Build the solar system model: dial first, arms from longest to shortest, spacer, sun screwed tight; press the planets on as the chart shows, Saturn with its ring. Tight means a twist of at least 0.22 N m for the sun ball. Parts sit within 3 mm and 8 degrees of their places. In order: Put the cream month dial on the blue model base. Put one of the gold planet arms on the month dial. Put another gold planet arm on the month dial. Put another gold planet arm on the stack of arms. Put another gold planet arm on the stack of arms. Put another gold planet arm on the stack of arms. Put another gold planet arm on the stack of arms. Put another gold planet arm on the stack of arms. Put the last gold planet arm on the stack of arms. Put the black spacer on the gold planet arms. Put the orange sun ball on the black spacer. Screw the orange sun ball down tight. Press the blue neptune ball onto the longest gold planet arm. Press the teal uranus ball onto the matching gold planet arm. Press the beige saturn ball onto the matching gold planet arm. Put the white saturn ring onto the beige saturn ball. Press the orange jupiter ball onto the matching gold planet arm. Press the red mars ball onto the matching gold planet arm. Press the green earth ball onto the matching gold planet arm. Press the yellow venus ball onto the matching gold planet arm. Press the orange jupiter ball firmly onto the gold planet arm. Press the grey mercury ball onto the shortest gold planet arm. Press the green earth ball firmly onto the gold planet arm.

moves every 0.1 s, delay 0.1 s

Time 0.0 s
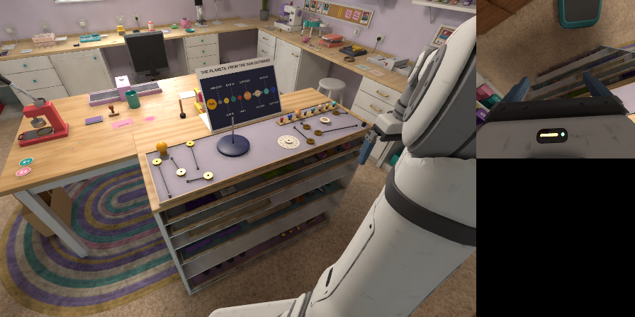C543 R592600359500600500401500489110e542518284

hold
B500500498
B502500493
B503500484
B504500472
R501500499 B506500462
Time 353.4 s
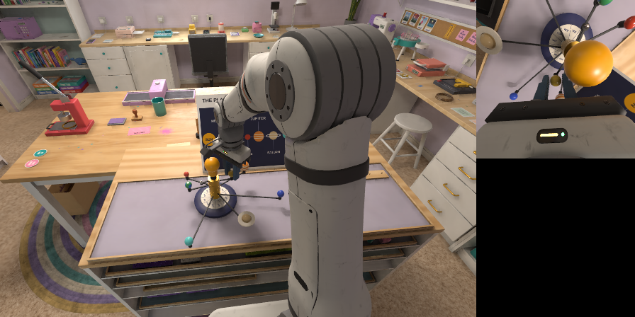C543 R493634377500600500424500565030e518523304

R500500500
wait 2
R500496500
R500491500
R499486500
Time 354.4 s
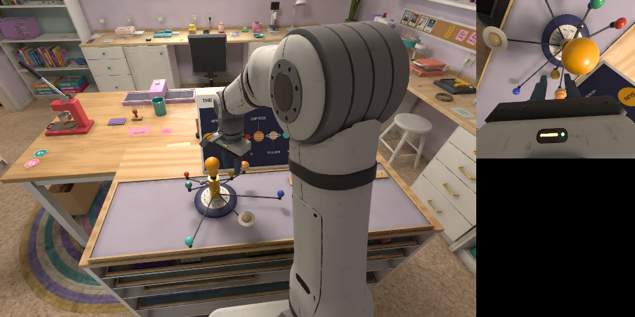C543 R493627379500600500424500565035e519522302

R518502525
R517506524
R515511521
R510516512
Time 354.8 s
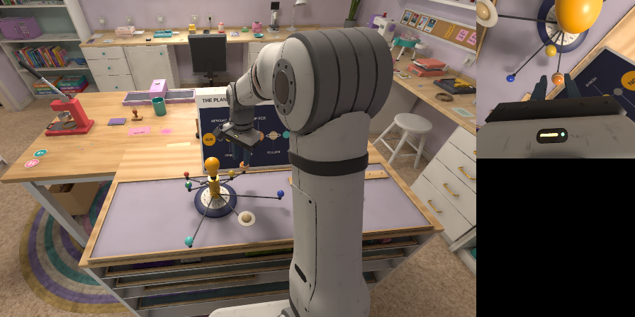C543 R501628389500600500424500565037e520525309

R504519504
R501518500
R500515500
R500511500
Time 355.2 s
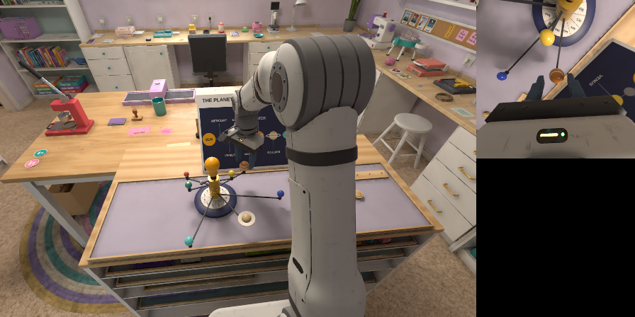C543 R504636392500600500424500565047e520528315

R500509500
R500507500
R500505500
hold
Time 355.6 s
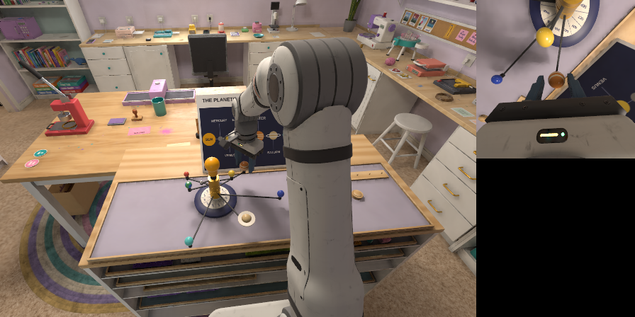C543 R504640392500600500424500565047e520529317

hold
hold
R499500501500500500494
hold
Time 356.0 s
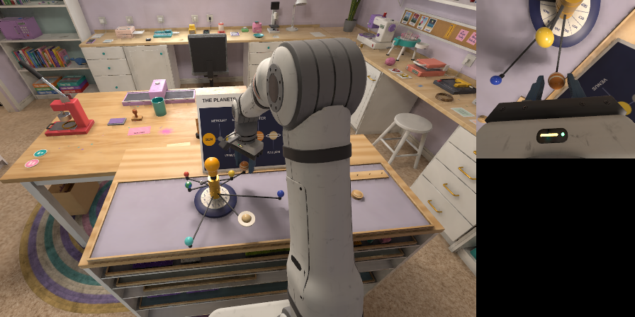C543 R503640392500600500424500565047e520529317

R500500500500500500494
R500499500500500500494
R500499500500500500494
R500500500500500500494
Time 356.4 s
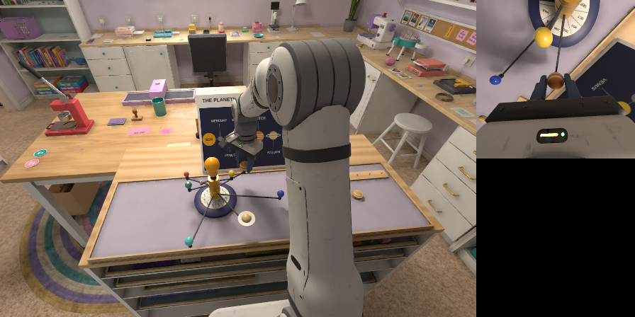C543 R503640392500600500424500565034e520529317

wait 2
R500501500500500500494
R500502500
R500503500
R500503500
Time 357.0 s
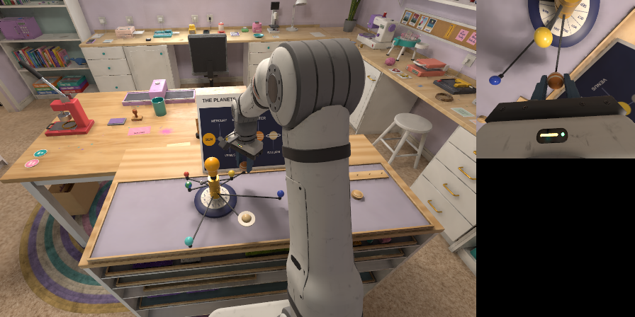C543 R503641392500600500424500565033e520529317

hold
hold
R500502500
R500501499
R500500499
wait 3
R501499499
hold
hold
R500499500
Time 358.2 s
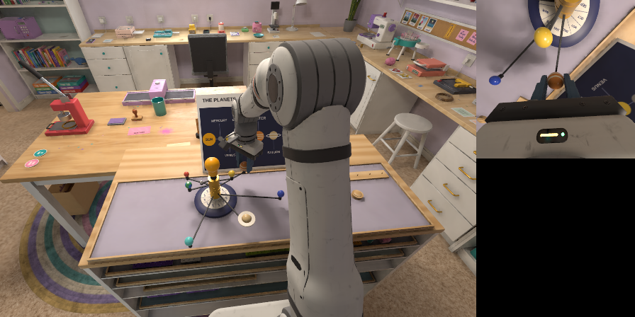C543 R503641392500600500424500565033e520529317

hold
R500498500
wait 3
R500499500
R500496500
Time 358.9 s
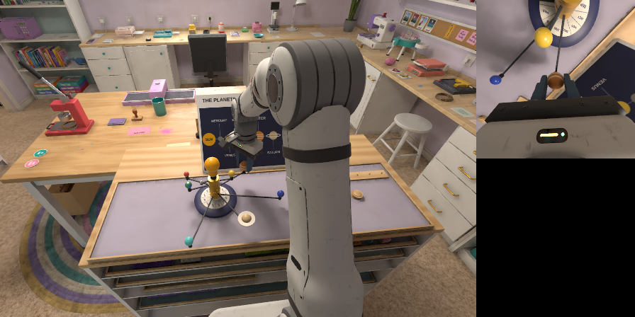C543 R503640392500600500424500565033e520529317

R500493500
R500491500
R500492500
R500494500
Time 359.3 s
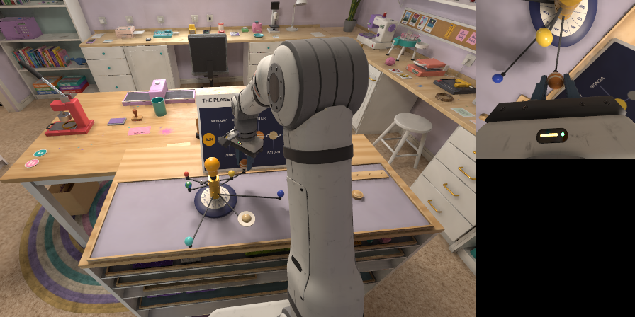C543 R503638392500600500424500565033e520529316

R500496500
hold
R500501500
R500503500
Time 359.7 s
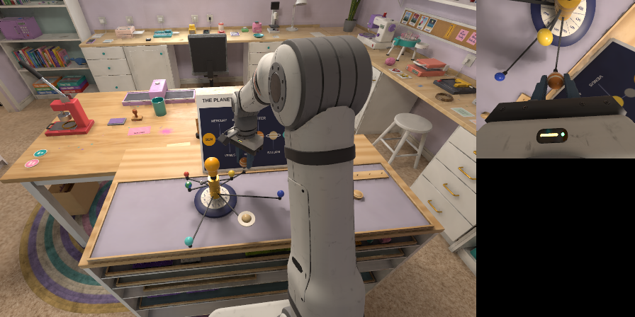C543 R503636392500600500424500565033e520528315

R500505500
R501504500
R501503500
R500501499
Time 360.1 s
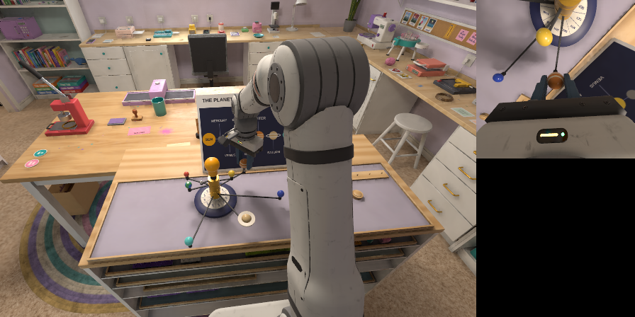C543 R503637392500600500424500565033e520529316

hold
hold
R500501500
R500502501
